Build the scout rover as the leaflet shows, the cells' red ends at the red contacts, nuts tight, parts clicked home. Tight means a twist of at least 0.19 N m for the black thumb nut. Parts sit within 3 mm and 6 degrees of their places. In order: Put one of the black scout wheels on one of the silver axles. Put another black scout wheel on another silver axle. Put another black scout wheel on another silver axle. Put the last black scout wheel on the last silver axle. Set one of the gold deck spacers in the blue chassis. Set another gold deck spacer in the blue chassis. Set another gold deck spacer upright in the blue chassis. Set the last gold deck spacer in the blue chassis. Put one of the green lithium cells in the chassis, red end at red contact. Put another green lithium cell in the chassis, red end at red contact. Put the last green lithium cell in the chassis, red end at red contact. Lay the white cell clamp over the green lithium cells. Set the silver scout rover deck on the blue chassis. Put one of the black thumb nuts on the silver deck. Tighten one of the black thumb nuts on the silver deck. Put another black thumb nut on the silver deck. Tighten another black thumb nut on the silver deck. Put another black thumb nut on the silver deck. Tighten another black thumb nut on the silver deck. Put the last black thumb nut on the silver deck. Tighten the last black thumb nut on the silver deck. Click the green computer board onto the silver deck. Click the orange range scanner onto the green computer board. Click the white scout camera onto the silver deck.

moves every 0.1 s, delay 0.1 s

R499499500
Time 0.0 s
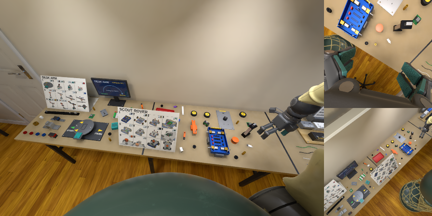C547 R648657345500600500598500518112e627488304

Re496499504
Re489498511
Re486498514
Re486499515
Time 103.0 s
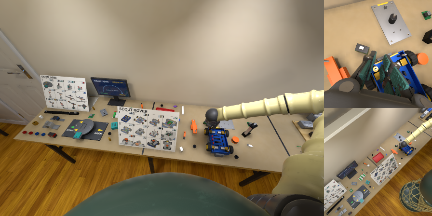C547 R594705392533589532568501427027e654575327

R500499500
hold
hold
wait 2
R499487500
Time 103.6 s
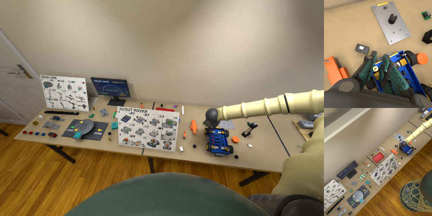C547 R594704392533589532568501427018e654575327

R498473500e510493487
R492457499
R486447498499499501528
R478446496
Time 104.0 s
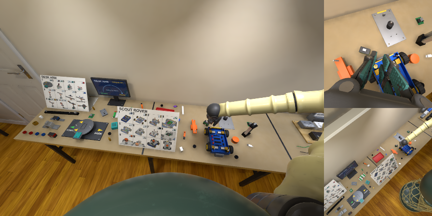C547 R592691392532589532568501427019e657572323

R472452491498499501500e503485495
R464463479497498502500e498489501
R458475466497498502500e493492508
R455485457498498502500
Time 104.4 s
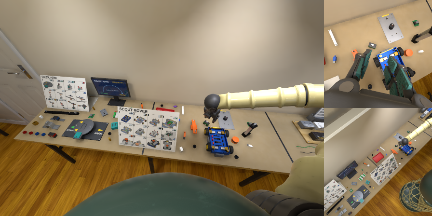C547 R579672385529591530570501429046e659565320

R454493453497498502500
R451499456497498502500
R447502462496498503500e468497537
R441502471496497503500e459498544
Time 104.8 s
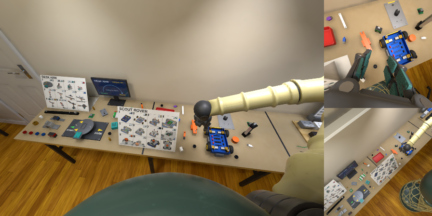C547 R559669366525593528572501431046e652562329

R438501481496497503500e450496548
R435499491496497503500e445498547
R433498499496497503500
R433500504496497504500
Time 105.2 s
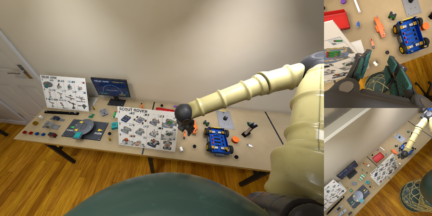C547 R532669359521595524575500434046e631561348

R432502507496497504500e441501535
R433502507496497504500e442505530
R434501506496497504500e445507525
R435501506497497504500e447509521
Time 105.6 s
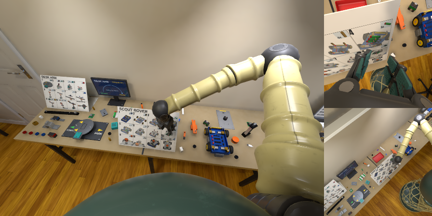C547 R504669362516597519578500437046e605561364

R435501506497497504500e446509518
R435500507496497504500e447508515
R435500508496497503500e448508513
R436500510497497503500e451510511
